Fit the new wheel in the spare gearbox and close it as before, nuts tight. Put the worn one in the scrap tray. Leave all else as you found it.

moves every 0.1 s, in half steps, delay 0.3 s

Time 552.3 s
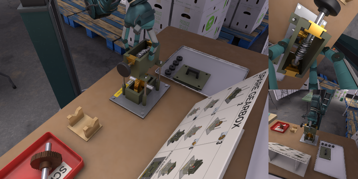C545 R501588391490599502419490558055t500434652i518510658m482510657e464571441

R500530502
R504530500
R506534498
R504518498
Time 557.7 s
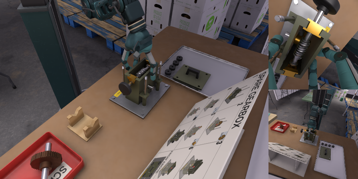C545 R501609391489599502419490558061t500418651i514508651m483510651e457574451

hold
R496504496
R498502496m501499499
R498500498
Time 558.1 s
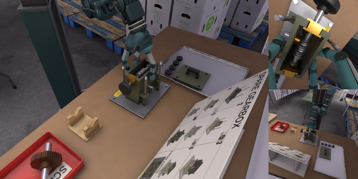C545 R501610391489599502419490558059t500421651i514508651m483510651e458574450

R498496500m501499498
R498492502m501499498
R498488502m502499497
R500486502
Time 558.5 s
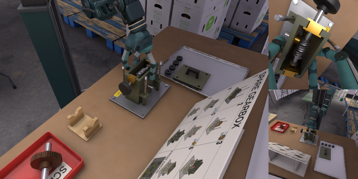C545 R501609391489599502419490558059t500421651i515508651m484509650e457574450

R500482504t500502501
R500478504
R502474502500498498500t500503501
R502472504500498496500t500503501
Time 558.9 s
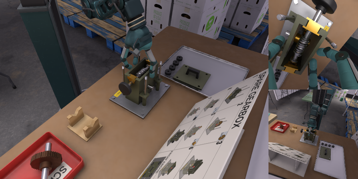C545 R501606392489599503419490558059t500421651i516509651m486508647e458574450

R502470504497500492500t500503501
R504470502497500490500t500503501
R504470502497500488500t500502500
R504472502497500490500
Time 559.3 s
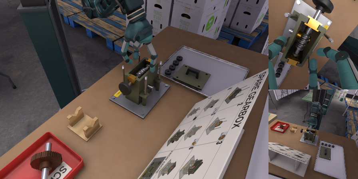C545 R501600392493600501418494557056t500425652i516509651m486508647e458574449

R502484500500500494500
hold
hold
hold
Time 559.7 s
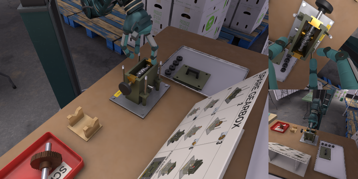C545 R502594393500600500418500557055t500427652i516509651m486508647e458574449

hold
R477498484
R455498467
R447498462
R447498464
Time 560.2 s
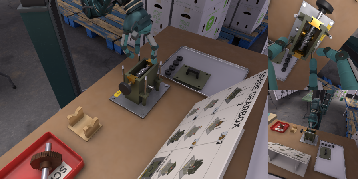C545 R502594392500600500418500557055t500427652i516509651m486508647e457574448

R447500464
R449500464
R451502464
R453506466
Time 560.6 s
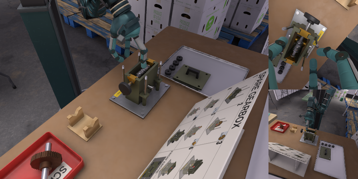C545 R490594384500600500418500557055t500427652i516509651m486508647e454573444

R459510469
R466516475
R474524480
R483528485
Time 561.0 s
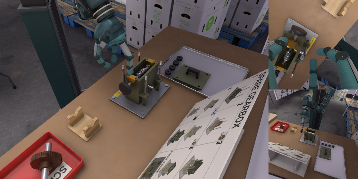C545 R480595376500600500418500557055t500427652i516509651m486508647e452572440

R489530491
R494532494
R498534498
R502534500
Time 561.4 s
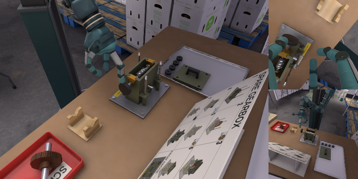C545 R474600372500600500418500557055t500427652i516509651m486508647e450572440

R502534502
R502530502
R502518502
R500506500
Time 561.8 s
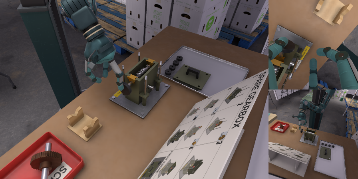C545 R474608371500600500418500557055t500427652i516509651m486508647e450573443

hold
R500500500
hold
hold
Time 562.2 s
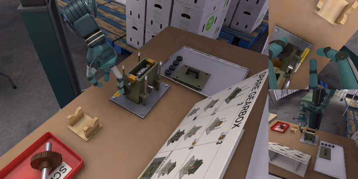C545 R474611372500600500418500557055t500427652i516509651m486508647e450573444

hold
R502500500
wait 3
R502500502
R502500504
R502500506
R504500506
R504500506
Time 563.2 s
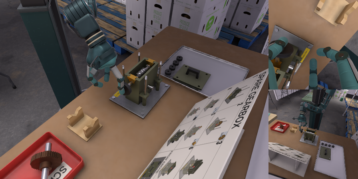C545 R475611372500600500418500557055t500427652i516509651m486508647e450573444

R502500504
R500500504t500497500
R500500504t500492500
Rt500489499
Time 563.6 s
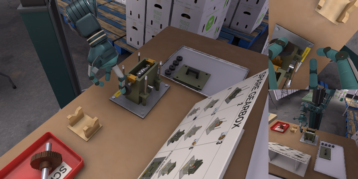C545 R475611373500600500418500557055t500427652i516509651m486508647e450574445

R502500504t500489498
Rt500492498
R504500504t500498499
R502498502t500507501
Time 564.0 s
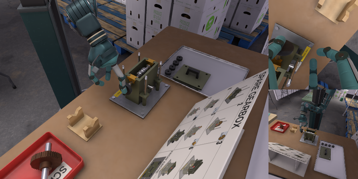C545 R476611373500600500418500557061t500418652i516509651m486508647e450574446

Rt500515501
Rt500519500
Rt500517499
Rt500512501i504503502m493504506
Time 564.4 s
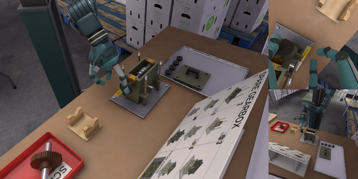C545 R476611374500600500418500557061t500417651i516509651m486508647e450574446

R498496496t500512501
R495490492t500514501i504502501
R495476492t500514500m498501501
R496464496t500512500
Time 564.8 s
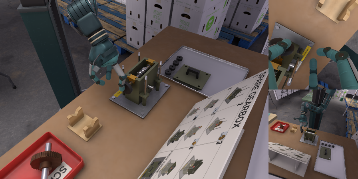C545 R476611374500600500418500557051t500438652i517510652m483510650e450574446

R498454498t500512500
R500448498t500512500
R506450502t500512500
R516458505500498500500t500512500
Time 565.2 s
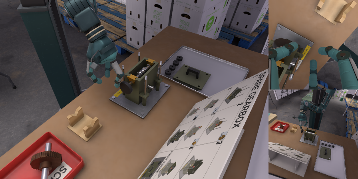C545 R475605373500600500418500557045t500454652i520512652m480512652e450573442

R533468511500488500500t500512500
R550478518502478500500t500504499i494497498m506497498
R566486525502474500500t500515493i479488488m521488488
R579492532500472500500t500503500i501500500m499500500
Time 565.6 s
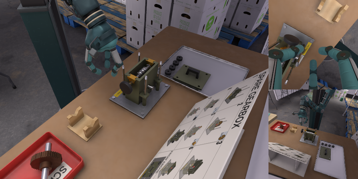C545 R477595373500600499417501556035t500469653i520512652m480512652e452571439

R583494532500472500500t500508498i493496497m506496497
R579494530500472500500t500494504i512507506m488507506
R579496530500470500500t500497502
R579498530502470498500
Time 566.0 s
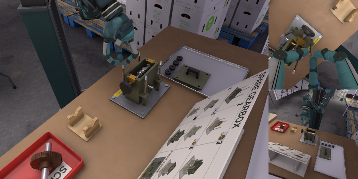C545 R493592379500600500407500538014t500479650i511506648m489506648e458570438

R575500530500470498500
R568502529500468500500
R564504529500464500500
R562506527502464498500
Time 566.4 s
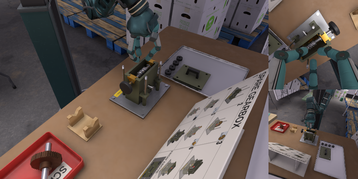C545 R510591386500600500401500516029t500476652i519511652m481511652e465569437

R562506527502466498500
R562506529500466498500
R562506529500466498500
R560504529500464500500
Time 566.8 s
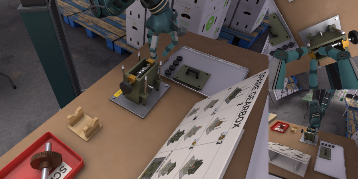C545 R525592392500600500401500489030t500476652i520511652m480512652e472566435

R560502527500464500500
R562504527500466498500
R562504527500466498500
R562504527500464500500
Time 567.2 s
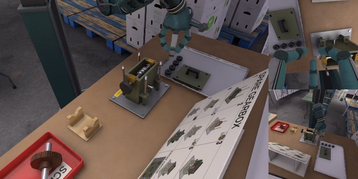C545 R539594399499600500407499463030t500476652i520511652m480512652e480562434

R562502527500464500500
R560504525500466498500
R552510524502468498500
R544516521502472500500
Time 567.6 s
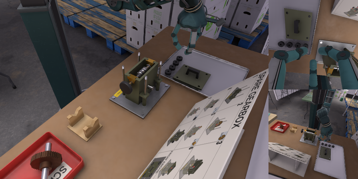C545 R553595405499600500421499439030t500476652i520511652m480512652e491556433

R533526515500480500500
R523532512500488498500
R517536513500490498500
R515534509500490500500
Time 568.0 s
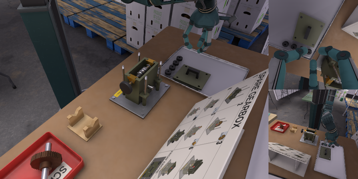C545 R564597410499600500437500423030t500476652i520511652m480512652e499549432

R508522505
hold
hold
hold
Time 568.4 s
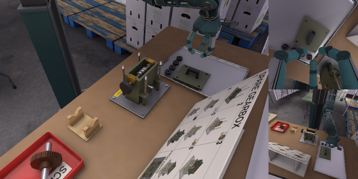C545 R567605412499600500443500418030t500476652i520511652m480512652e502546432

R500504500
R500518500e498518500
R500534500e498538500
R500546500e498548500
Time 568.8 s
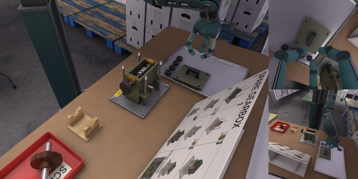C545 R567605412500600500443500418030t500476652i520511652m480512652e501546432

R500550500e500546500
R500552500e500544500
R500546500e500544500
R500534500e498544500
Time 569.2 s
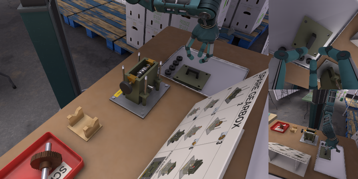C545 R567614412500600500443500418030t500476652i520511652m480512652e501555432

R500516500e498530500
R500504500e498510500
Re500498500
hold
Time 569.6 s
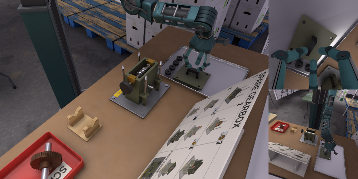C545 R567623412500600500443500418030t500476652i520511652m480512652e501564432

hold
R500508502
R498516504500498500500
R498518504
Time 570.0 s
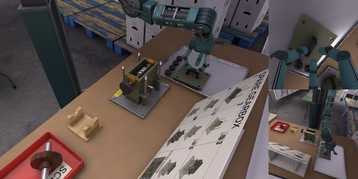C545 R567623412500600500443500418030t500476652i520511652m480512652e501564432

R498516504
R498514502
R500514502
R500514500
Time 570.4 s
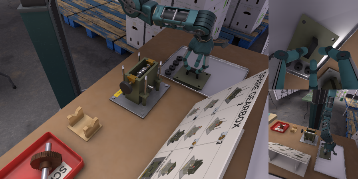C545 R567626412500600500443500418030t500476652i520511652m480512652e501564433

R500512500
R500512500
R500512500
hold
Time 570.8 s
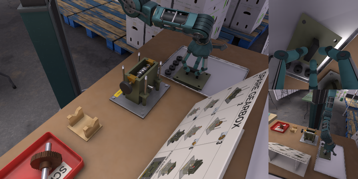C545 R567629413500600500443500418030t500476652i520511652m480512652e501564433

hold
hold
R500500502t500523496i489494500m511494500
Rt500526493
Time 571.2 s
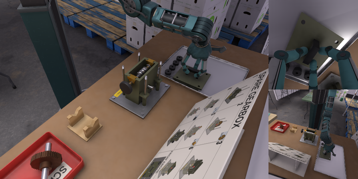C545 R567631413500600500443500418030t500476652i520511652m480512652e502564433

Rt500527492
Rt500532484i484491496m516491496
Rt500532483i482490494m517490495
hold
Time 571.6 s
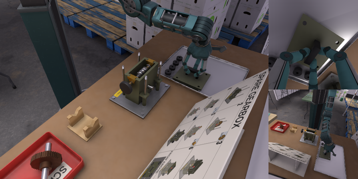C545 R567630413500600500443500418021t500483655i517510655m483510655e502564433

Rt500532482i483490493
Ri484490493
Rm515491494
hold
R500506498500500500500
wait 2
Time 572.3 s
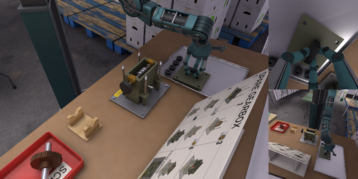C545 R567630413500600500444500417020t500483655i516509657m484509657e502564433

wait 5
R498504500
R498500500
R500498500
R500494500
R500492500
R500490500
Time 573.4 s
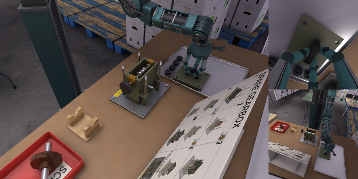C545 R567630413500600500444500417020t500483655i516509657m484509658e501564433

R500484500
R500480500
R500480500
R498480500
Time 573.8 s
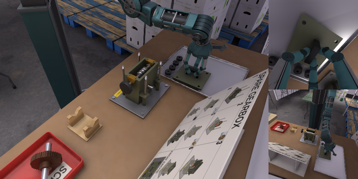C545 R567628413500600500443500418020t500483655i517510657m484509658e501564433

R500480500
R500482500
R500486502
hold
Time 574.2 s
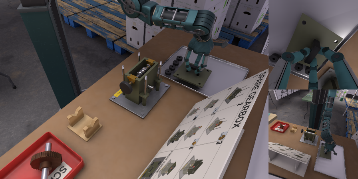C545 R567624413500600500443500418020t500483655i517510657m484509658e501565433

hold
R500498498
hold
hold
R498496500
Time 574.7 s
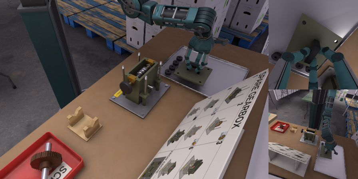C545 R567623413500600500444500417020t500483655i517510657m484509658e501565433

R498488500e500490500
R500472500e500472500
R500456500e500460500
R498446502e500458500
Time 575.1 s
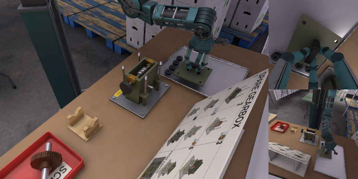C545 R567622413500600500443500418020t500483655i517510657m484509658e501564433

R498446502e500458500
R500454500e500458500
R500460500e500460500
R500468500e500460500
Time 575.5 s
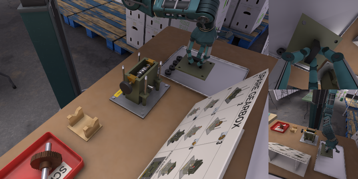C545 R567612413500600500443500418020t500483655i517510657m484509658e501555433

R500482500e500472500
hold
hold
hold
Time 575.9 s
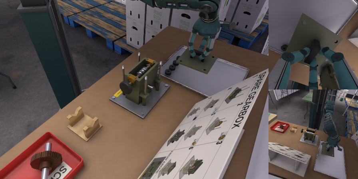C545 R567605413500600500444500417020t500483655i517510657m484509658e501547433

hold
R498484500
R498470500
R498464500
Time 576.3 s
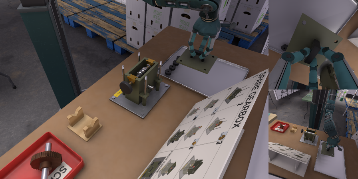C545 R567605413500600500443500418020t500483655i517510657m484509658e501547433

R496466498
R492470495500504500500
R485474491500512502500
R473476490498520502500
